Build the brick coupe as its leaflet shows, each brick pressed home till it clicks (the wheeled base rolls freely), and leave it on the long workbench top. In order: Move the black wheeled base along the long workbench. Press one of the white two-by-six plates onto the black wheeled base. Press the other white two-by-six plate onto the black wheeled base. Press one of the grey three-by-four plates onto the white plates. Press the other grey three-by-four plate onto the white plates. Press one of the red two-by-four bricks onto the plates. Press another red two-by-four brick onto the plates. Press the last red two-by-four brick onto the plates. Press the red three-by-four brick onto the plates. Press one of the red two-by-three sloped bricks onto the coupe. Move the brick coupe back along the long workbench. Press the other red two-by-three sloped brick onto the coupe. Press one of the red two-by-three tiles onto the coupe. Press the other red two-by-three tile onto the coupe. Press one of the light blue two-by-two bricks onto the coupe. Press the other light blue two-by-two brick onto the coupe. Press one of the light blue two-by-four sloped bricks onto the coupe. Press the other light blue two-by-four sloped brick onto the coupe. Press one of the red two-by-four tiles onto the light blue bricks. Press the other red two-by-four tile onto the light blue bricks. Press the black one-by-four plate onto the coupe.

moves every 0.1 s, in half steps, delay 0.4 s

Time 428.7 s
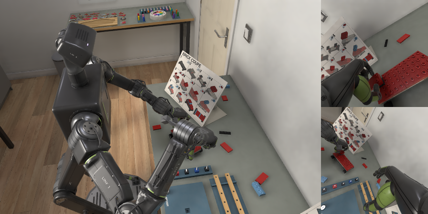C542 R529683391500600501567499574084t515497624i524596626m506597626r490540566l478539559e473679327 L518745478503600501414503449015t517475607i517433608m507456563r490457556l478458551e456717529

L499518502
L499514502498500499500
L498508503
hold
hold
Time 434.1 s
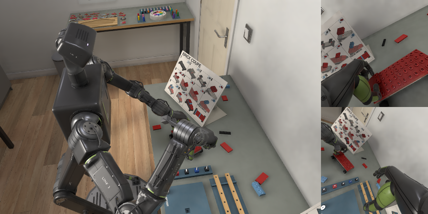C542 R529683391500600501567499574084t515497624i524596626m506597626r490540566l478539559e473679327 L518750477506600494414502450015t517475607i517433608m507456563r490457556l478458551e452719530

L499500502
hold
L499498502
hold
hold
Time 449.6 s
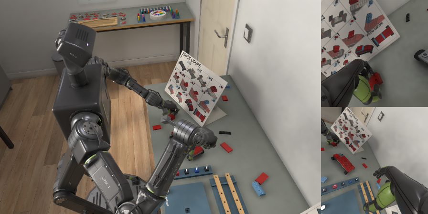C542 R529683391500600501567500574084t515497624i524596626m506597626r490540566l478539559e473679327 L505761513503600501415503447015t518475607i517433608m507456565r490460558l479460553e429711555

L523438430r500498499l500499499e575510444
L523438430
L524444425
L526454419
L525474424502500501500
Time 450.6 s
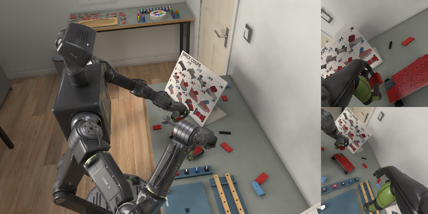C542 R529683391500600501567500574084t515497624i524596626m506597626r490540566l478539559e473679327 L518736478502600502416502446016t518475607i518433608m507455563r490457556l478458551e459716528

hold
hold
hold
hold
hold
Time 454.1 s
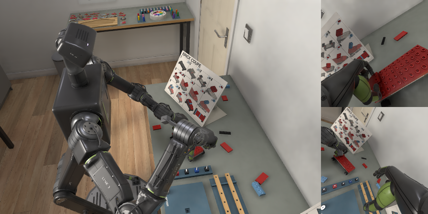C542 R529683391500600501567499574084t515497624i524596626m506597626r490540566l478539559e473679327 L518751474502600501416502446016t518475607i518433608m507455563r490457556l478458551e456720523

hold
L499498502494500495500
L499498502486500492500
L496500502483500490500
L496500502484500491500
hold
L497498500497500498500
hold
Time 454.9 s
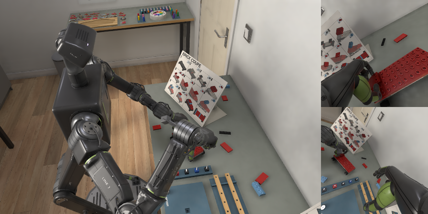C542 R529683391500600501567499574084t515497624i524596626m506597626r490540566l478539559e473679327 L519751474505600495416502446016t518475607i518433608m507455563r490457556l478458551e454720525

L499498502
hold
hold
L497498500495500496500
L497496500490500493500
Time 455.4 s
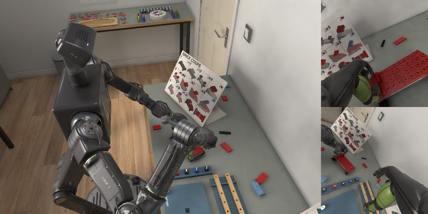C542 R529683391500600501567499574084t515497624i524596626m506597626r490540566l478539559e473679327 L519751473509599489416502446016t518475607i518433608m507455563r490457556l478458551e451721527

hold
L499498502496500499500
hold
hold
L496498502
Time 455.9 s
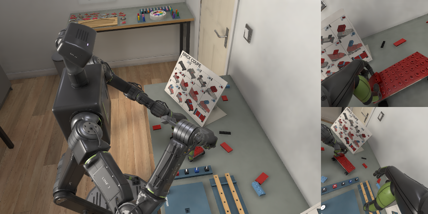C542 R529683391500600501567500574084t515497624i524596626m506597626r490540566l478539559e473679327 L519751473512598485416502446016t518475607i518433608m507455563r490457556l478458551e449722528

hold
hold
L499498502
hold
Lt500492498i501509497
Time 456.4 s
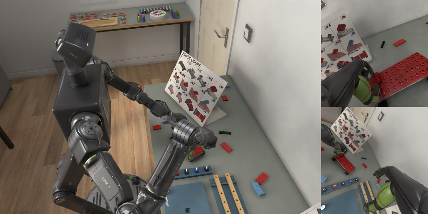C542 R529683391500600501567499574084t515497624i524596626m506597626r490540566l478539559e473679327 L519751473512598484416501446016t518475607i518433608m507455563r490457556l478458551e449722529

Lt500497499i500504499
Lt500501500i500499500
Lt500503500i500497500
hold
hold
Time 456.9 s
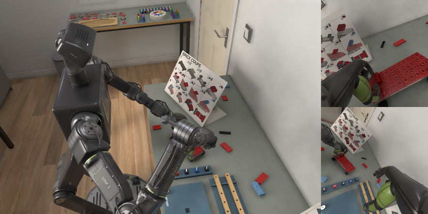C542 R529683391500600501567499574084t515497624i524596626m506597626r490540566l478539559e473679327 L519751473512598484416501446016t518475607i517433608m507455563r490457556l478458551e449722529

Li500499500m500501503r500501502l500501502
Lm500501507r500501504l500501503
L497498500t499499500m500502507r500503505l501502506
L497494500506500502500m500500506r500501506l500501504
L497488500512500507500m500500504l500500503
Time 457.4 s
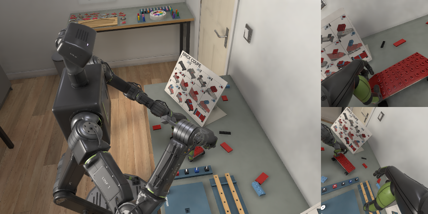C542 R529683391500600501567499574084t515497624i524596626m506597626r490540566l478539559e473679327 L519751473512598484416501446020t518478607i517430608m507455563r490457556l478458551e449722529

L500484500516500509500m500499503r500499503l500500502e534488485
L497484500516500509500r500500502
L497486500516500509500
L499490502513500510500r500501501l501500501
L499494502508500506500
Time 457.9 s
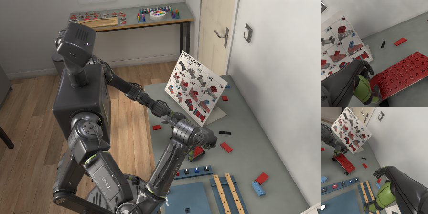C542 R529683391500600501567499574084t515497624i524596626m506597626r490540566l478539559e473679327 L518749473509599490416502446019t517477607i517429608m507457573r490459564l478460557e451721527

Lr500500501
Ll500501501
hold
hold
Lt500495500i500505500
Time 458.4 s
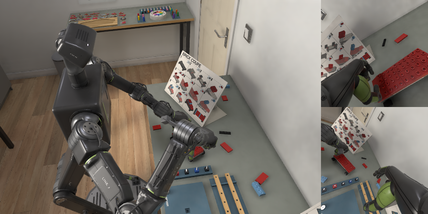C542 R529683391500600501567499574084t515497624i524596626m506597626r490540566l478539559e473679327 L518747473502600501416502446019t517477607i517429608m507456574r490460566l479460559e458719523

hold
Li500505500
Li501505500
Lt501499500i501505500
Lt501498500i501505500
Lt500497500i500505500
Lt500496500i500504500
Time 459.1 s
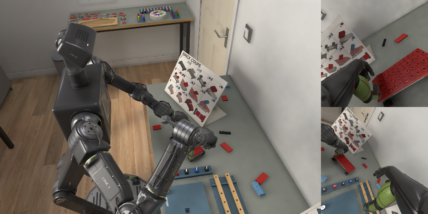C542 R529683391500600501567499574084t515497624i524596626m506597626r490540566l478539559e473679327 L518747473502600501416502446011t517472607i517435608m507456574r490460566l479461560e458719523

Lt500496499
Lt500496499
Lt500497500
Lt500497500
Lt500499499i500503499
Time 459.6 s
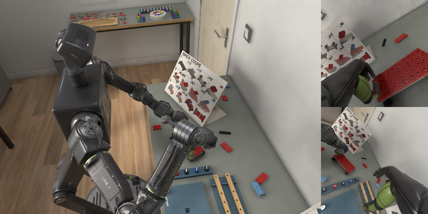C542 R529683391500600501567499574084t515497624i524596626m506597626r490540566l478539559e473679327 L518747473502600501416502446004t517468607i518442608m507456574r490460566l479461560e458719523

Lt500499500i500501500
Lt500498498i500503498r500500499
L500500497501500498500t500499500i500499500r499500500
L503502492502500497500r499500500
L503502492r500500501
L502502494r501500500
L502504497
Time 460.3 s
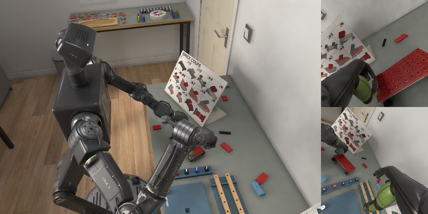C542 R529683391500600501567499574084t515497624i524596626m506597626r490540566l478539559e473679327 L518747473502600501416502446000t518463606i519444608m507456574r490460566l479461560e458719523

L500508500
L497508500
L497508500
L499510502
L498512503t500500501
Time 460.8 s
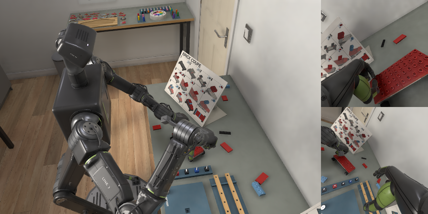C542 R529683391500600501567499574084t515497624i524596626m506597626r490540566l478539559e473679327 L520748471503600502416504446000t518463606i519443608m507456574r490460566l479461560e458719521

L498498503t500502501
Lt500499500i500502500
Lt501496498i501504498m500500497r500500497l501500498
Lt501494497i501506497
Lt501495498m500500497r500500497l501500497
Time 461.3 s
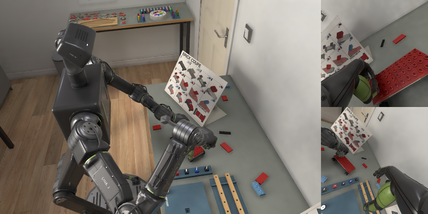C542 R529683391500600501567499574084t515497624i524596626m506597626r490540566l478539559e473679327 L520749471504600502416504446000t518462605i519444607m507456574r490460566l479461560e458720521

Lm500500497r500500497
L496496502t499504502i499496502m500501503r500500502l500500502
L495496504t499504502r500500502
L495498504
L496504502m499499502r499500502l500500501
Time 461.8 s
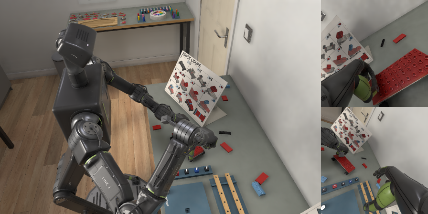C542 R529683391500600501567499574084t515497624i524596626m506597626r490540566l478539559e473679327 L520749471503600502416504446000t518459604i519447606m507456571r491460563l479461557e458720521

L497508500
L496512502
L496516502
L496520502i500500501
L495524504t500501502i500500502
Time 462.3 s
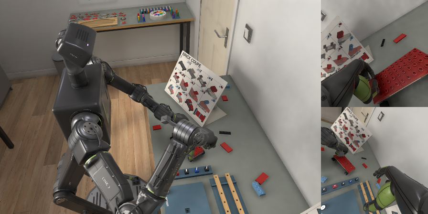C542 R529683391500600501567499574084t515497624i524596626m506597626r490540566l478539559e473679327 L519749472503600502416504446000t517462606i519444607m506457574r490460565l479461559e457720521

L495528504
L495530504t500501503
L495534504i499499503
L494540505t500502504
L494544508i499499504
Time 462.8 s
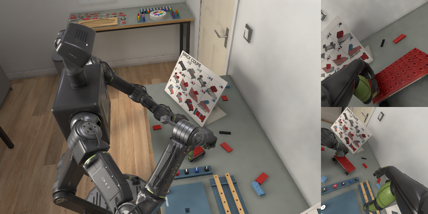C542 R529683391500600501567499574084t515497624i524596626m506597626r490540566l478539559e474679327 L520750471504600501416504446000t517462605i519443606m506456575r490460566l479461560e457720521

L503500502500500500500t501502505
Li499498505
Lt501502504
Li499499501
hold
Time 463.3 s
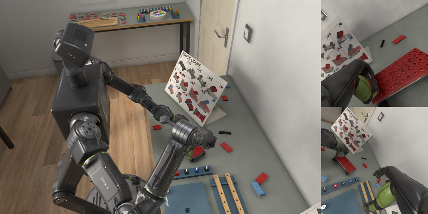C542 R529683390500600501567499574084t515497624i524596626m506597626r490540566l478539559e474679327 L520750471506600501416506446000t517462604i519444606m506456575r490460566l479461560e457720521

Lt500502502
L496508505i500499500
Rt500499500i499501500m500498500 Lt499502501
Rt500497500i497504500m499479495
Rt500494500i494506499m498460480 Lt499503501
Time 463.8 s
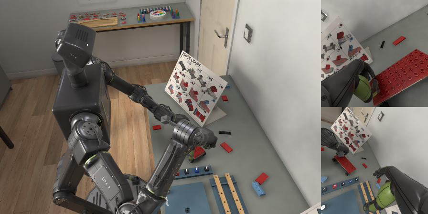C542 R529683391500600501567499574084t515497624i524596626m506597626r490540566l478539559e474679327 L521749471507600500416506446000t518462608i518443609m506456575r490460566l479461560e457720521

Rt500493499i493507498m500455458 Li499499500
Rt500494499m501471457
hold
hold
Rm500500497
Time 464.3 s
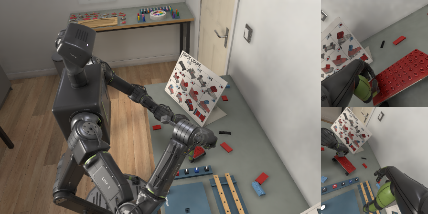C542 R529683391500600501567499574078t515493624i520601625m505572618r490540566l478539559e474679327 L521750471506600500416506446000t518462607i519443609m506456575r490460566l479461560e457720521

hold
hold
R500500517500492500500t500510502i499490502 Li499500500
R500506533500484500500t500516500i499483498
R504524548500476500500t500515499i500485497
R507544558501470498500t500510494i500488488
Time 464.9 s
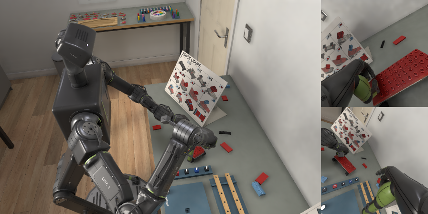C542 R529683391500600501567499574072t515488623i516605624m506544575r490540566l478539559e474679327 L521750471506600501416506446000t518463606i518443608m506456575r490460566l479461560e457720521

R507558560501466498500t500511488i501488485
R505562559501466498500t500510485i501489488
R505564559501466498500t501511488i502490494
R505566559501466498500t501511494i501491499
R505564559501466498500t501510498i501488500
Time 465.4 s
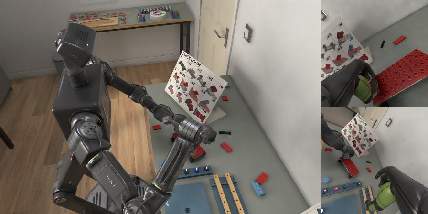C542 R530689400500600501553499585044t515506622i515585620m506544574r490540566l478539559e478683333 L521750471506600501416506446000t518463606i518443608m506456575r490460566l479461560e457720521

R504564558500466500500t501510499i501488500
R505564556500464500500i501492500 Lt499503502i500500499
R506564555501464498500t501504500i501495500
R505564556501466498500t500506500i500497500 Li499500500
R505566556501466498500i500499499 Lt500503502i500500501
